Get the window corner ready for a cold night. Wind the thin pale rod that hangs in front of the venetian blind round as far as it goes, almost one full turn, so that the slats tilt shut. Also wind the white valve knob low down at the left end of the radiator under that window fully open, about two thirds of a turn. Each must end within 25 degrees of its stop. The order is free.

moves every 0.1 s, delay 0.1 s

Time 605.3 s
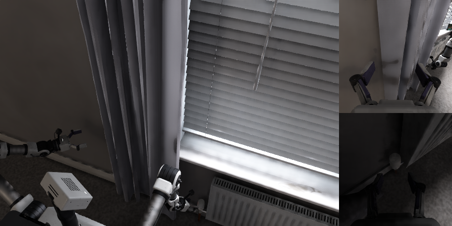C544 R537937501555576535554499416062e502819467 L387837545591507542542502409096e279799482

R517517515496519511500
R512516512498522508500
R509514509499524506500
R507513505499525504500
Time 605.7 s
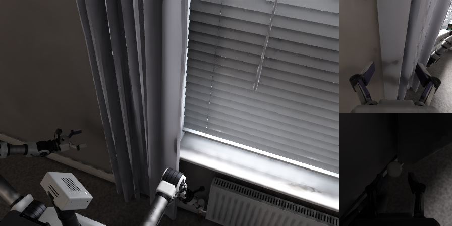C544 R546944508549586516531500405062e505827468 L387837545591507542542502409096e279799482

R506512503499525504500
R505510502500525503500
R504509501500526502500
R503508500500523501500
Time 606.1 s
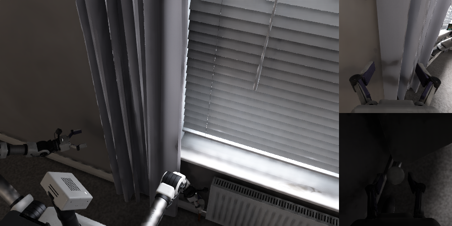C544 R549950510546589496490500400062e503839470 L387837545591507542542502409096e279799482

R503507499500520501500
R502504499501515501500
R502503499501511500500
R501501500500506500500
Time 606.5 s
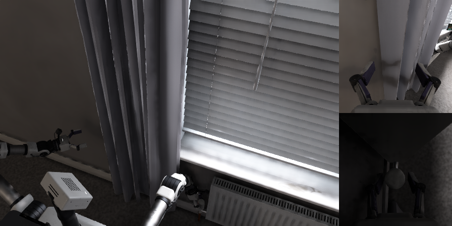C544 R550952510542589485466500406062e503845471 L387837545591507542542502409096e279799482

hold
hold
hold
hold
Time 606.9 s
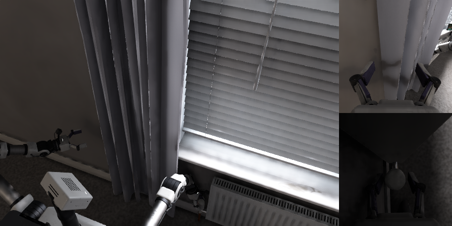C544 R550953510541589482461499408062e503847471 L387837545591507542542502409096e279799482

hold
hold
hold
hold
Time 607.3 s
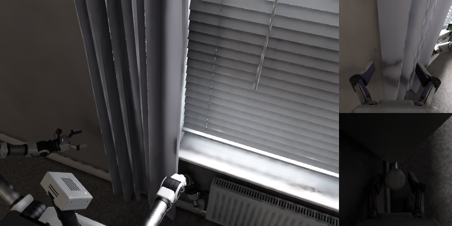C544 R550953510541589482461499408062e503847471 L387837545591507542542502409096e279799482

hold
hold
hold
hold
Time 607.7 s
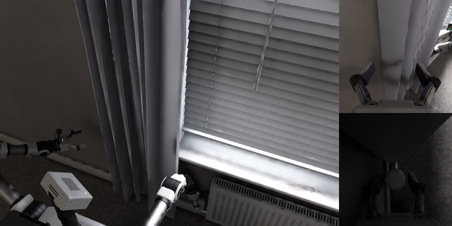C544 R550953510541589482461499408062e503847471 L387837545591507542542502409096e279799482

hold
hold
R501499500500501500491
R502499500500501500460
